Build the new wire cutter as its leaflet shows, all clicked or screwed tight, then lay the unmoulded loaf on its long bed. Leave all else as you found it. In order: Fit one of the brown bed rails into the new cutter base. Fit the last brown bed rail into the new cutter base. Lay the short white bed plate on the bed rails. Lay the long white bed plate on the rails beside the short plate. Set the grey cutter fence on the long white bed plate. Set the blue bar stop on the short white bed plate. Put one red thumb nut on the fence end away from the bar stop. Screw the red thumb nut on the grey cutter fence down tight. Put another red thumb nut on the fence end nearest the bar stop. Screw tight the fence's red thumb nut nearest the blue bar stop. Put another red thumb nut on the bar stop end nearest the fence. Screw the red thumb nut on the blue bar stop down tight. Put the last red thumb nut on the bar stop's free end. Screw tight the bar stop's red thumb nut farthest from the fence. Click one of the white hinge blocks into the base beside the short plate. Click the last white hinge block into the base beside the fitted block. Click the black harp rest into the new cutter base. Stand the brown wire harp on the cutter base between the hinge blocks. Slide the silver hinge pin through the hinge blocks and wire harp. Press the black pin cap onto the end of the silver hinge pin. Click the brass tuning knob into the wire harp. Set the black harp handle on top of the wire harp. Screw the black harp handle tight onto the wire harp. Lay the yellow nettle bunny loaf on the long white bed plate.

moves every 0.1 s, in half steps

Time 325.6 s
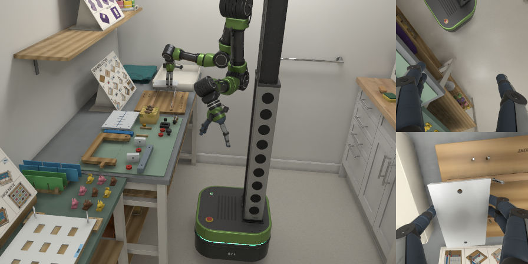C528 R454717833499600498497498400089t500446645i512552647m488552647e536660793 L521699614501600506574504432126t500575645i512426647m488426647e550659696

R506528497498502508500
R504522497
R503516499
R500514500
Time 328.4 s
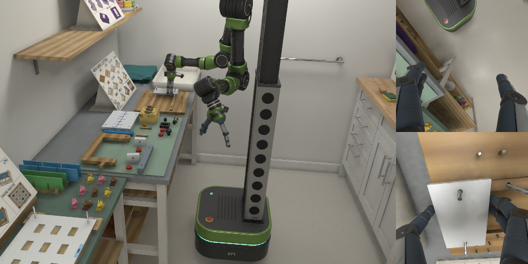C528 R454730833496600497497497400099t500441645i512557647m488557647e537660792 L521699614501600506574504432126t500575645i512426647m488426647e550659696

R502492501
R502480501
R502466501
R502456501
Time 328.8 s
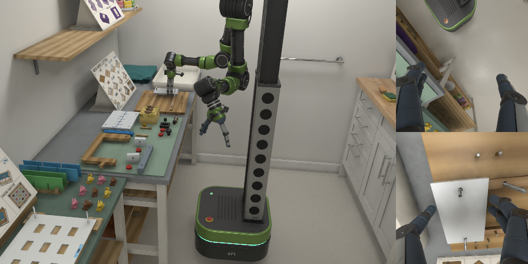C528 R454727833496600497497497400099t500441645i512557647m488557647e538660792 L521699614501600506574504432126t500575645i512426647m488426647e550659696

R503460499
R503474499
hold
hold
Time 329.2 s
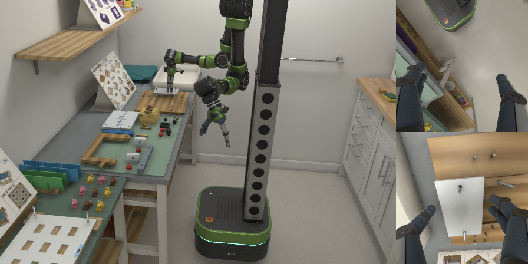C528 R454723833496600497497497400099t500441645i512557647m488557647e538660792 L521699614501600506574504432126t500575645i512426647m488426647e550659696

hold
Ri500501500
Rt500493499i500508499m500508499
Rt500478495i500523495m500523495
Rt500467488i500536487m500536487
Rt500464483i500533485m500536483
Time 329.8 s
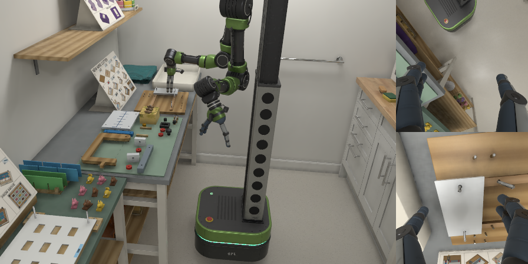C528 R454723833496600497497497400126t500422641i512578643m488578643e538660792 L521699614501600506574504432126t500575645i512426647m488426647e550659696

Rt500475486i500524486m500524486
Rt500487491
hold
hold
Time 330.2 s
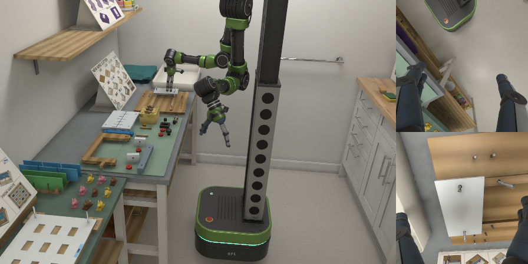C528 R454723833496600497497497400126t500397627i512601629m488601629e538660792 L521699614501600506574504432126t500575645i512426647m488426647e550659696

R502484501t500505503i500495503m500495503
R502472501t500506504i500494504
R502472501i500494503m500494503
R503484499t500501500i500499500m500499500
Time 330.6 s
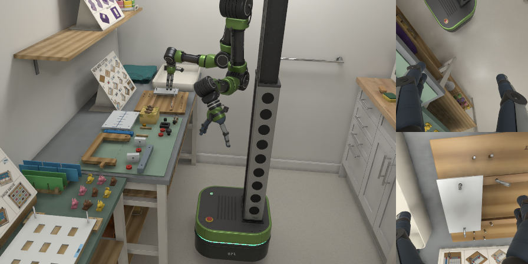C528 R454720833496600497497497400126t500402631i512596633m488596633e538660792 L521699614501600506574504432126t500575645i512426647m488426647e550659696

Rt500505504i500495503m500496503
Rt500502501i500500501m500500501
Ri500501500m500499500
Ri500501499m500500499
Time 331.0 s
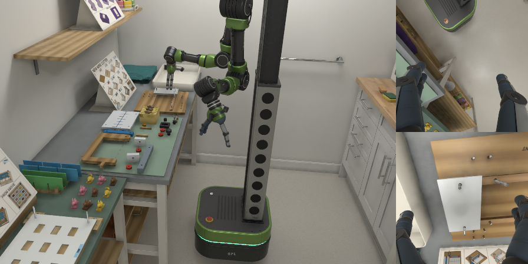C528 R454719833496600497497497400126t500405632i512594634m488593634e538660792 L521699614501600506574504432126t500575645i512426647m488426647e550659696

B500501504
B500503517
B501507535
Rm500502499 B502510550
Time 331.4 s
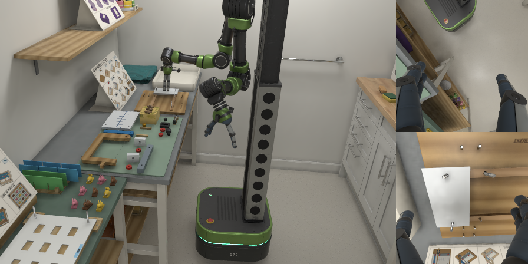C528 R447719823496600497504497400126t500405632i512594634m488593634e535660789 L530699610500600506578503438126t500575645i512426647m488426647e551659694

B502512559
B501513562
B501512559
B501510550
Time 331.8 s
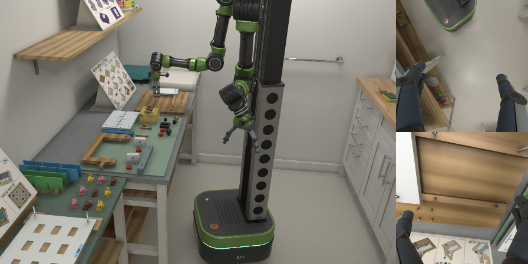C528 R431719794497600497522498403126t500405632i512594634m488594633e524660778 L551699599499600506588504453126t500575645i512426647m488426647e558659687

B501507536
B500503518
hold
hold
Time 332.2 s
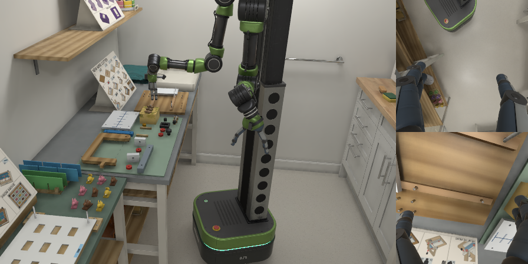C528 R429719787497600497527497404126t500405632i512594634m488594633e521660773 L558699598499600506590504457126t500575645i512426647m488426647e561659685

hold
hold
hold
R495478484500492500500
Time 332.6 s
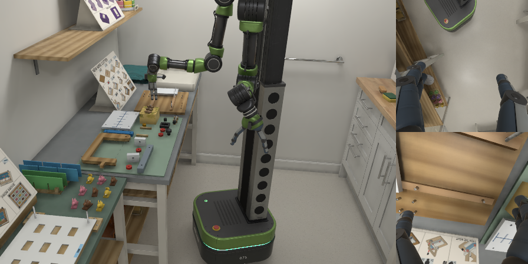C528 R428719787497600496527497404126t500405632i512594634m488594633e521660773 L558699598499600506590504457126t500575645i512426647m488426647e560659685

R485460468500482500500
R465450437500464500500
R450454409501450498500
R437464386501438498500
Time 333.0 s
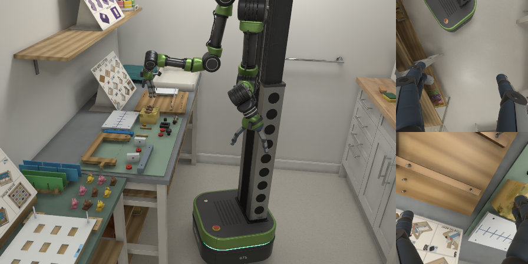C528 R422712776498600496547497412126t500405632i512594634m488594633e518660772 L558699598499600506590504457126t500575645i512426647m488426647e560659685

R435476374501432498500
R430486369501428498500
R431496367499428497500
R431504367499428497500
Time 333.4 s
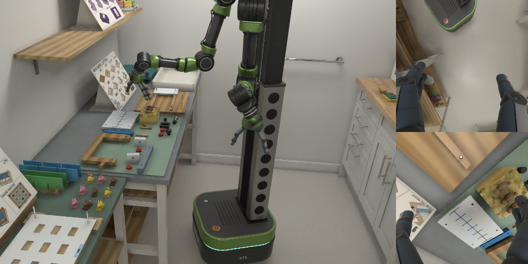C528 R410710754502600497578497438126t500405632i512594634m488594633e508657768 L558699598499600506590504457126t500575645i512426647m488426647e560659685

R430514369498428499500
R431526372500430500500
R435536378500432500500
R444548395500442500500
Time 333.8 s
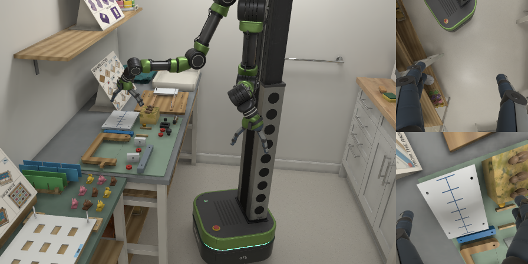C528 R398715733504600499597496474126t500405632i512594634m488594633e495652760 L558699598499600506590504457126t500575645i512426647m488426647e560659685

R457556417497454501500
R473554448497472501500
R487546473497484501500
R496530491
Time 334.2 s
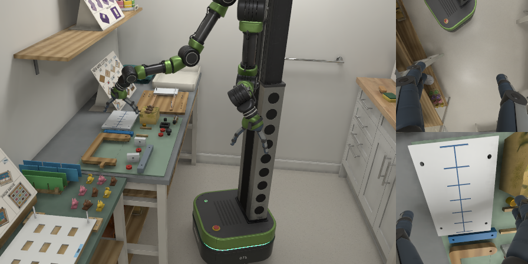C528 R393723724504600500600495491126t500405632i512594634m488594633e486647755 L558699598499600506590504457126t500575645i512426647m488426647e560659685

hold
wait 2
R502498501
hold
R502508501
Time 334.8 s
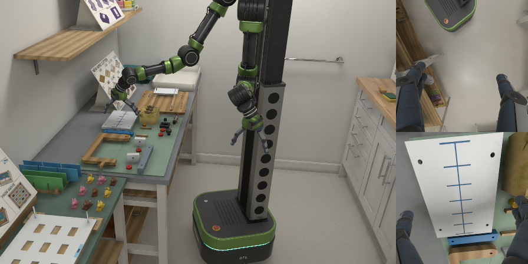C528 R393724724504600499600496492126t500405632i512594634m488594633e486647755 L558699598499600506590504457126t500575645i512426647m488426647e560659685

R501526503
R500542504
R501546503
R501540503
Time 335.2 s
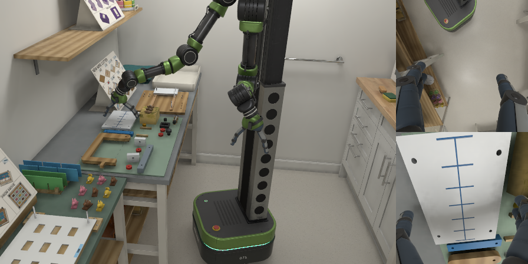C528 R393730724504600499600496492126t500405632i512594634m488594633e483645754 L558699598499600506590504457126t500575645i512426647m488426647e560659685

R504532502
R502520501500500500500
R504510502
hold
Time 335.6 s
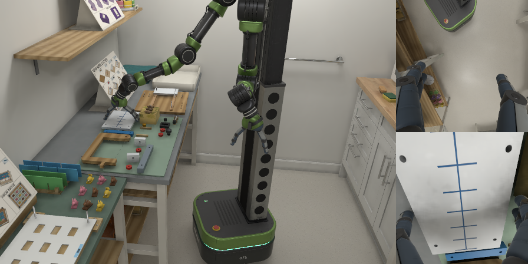C528 R393735724505600499600495492126t500405632i512594634m488594633e481644753 L558699598499600506590504457126t500575645i512426647m488426647e560659685

hold
Rt500509507i500491506m500491506
Rt500513509i500488509m500488509
Rt500511508i500489508m500489508
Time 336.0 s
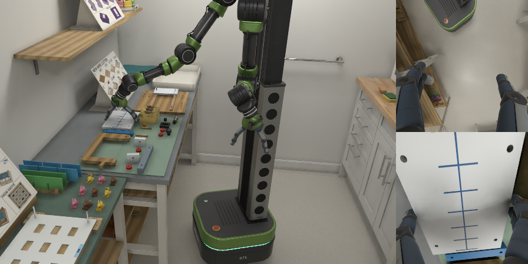C528 R393735724504600499600496492126t500412638i512588639m488588639e481644753 L558699598499600506590504457126t500575645i512426647m488426647e560659685

Rt500499499i500498502m500497502
Rt500513506i500489505m500489505
Rt500529511i500478508m500478508
Rt500542512i500469510m500470510
Rt500542512i500469510m500469510
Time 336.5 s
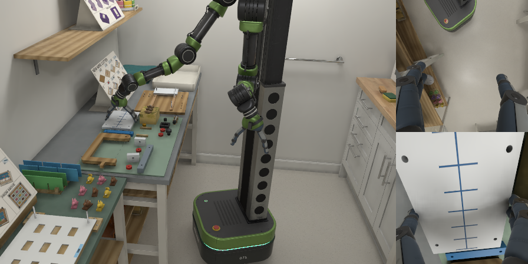C528 R392734724504600499600496492126t500415639i512586639m488586639e481644753 L558699598499600506590504457126t500575645i512426647m488426647e560659685

Rt500542511i500468510m500468510
Ri500467511m500467511
Ri500466511
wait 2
R504498502
R504492502
R504486502
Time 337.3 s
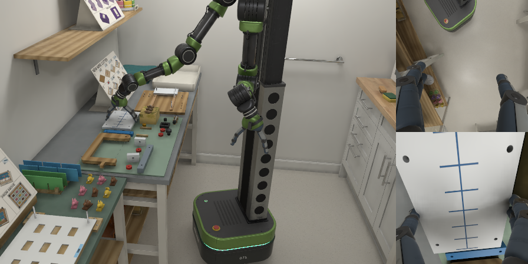C528 R393734724504600499600496492126t500415639i512587639m488587639e482644753 L558699598499600506590504457126t500575645i512426647m488426647e560659685

R502482501
R500482500
hold
hold
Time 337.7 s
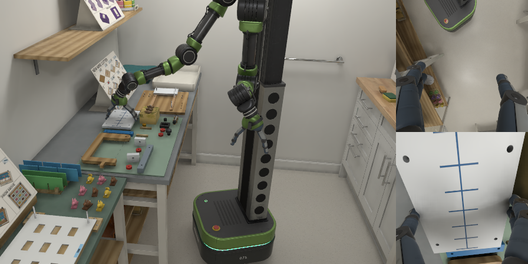C528 R393732724505600499600495492126t500416639i512587639m488587639e483645754 L558699598499600506590504457126t500575645i512426647m488426647e560659685

R502492501
hold
hold
hold
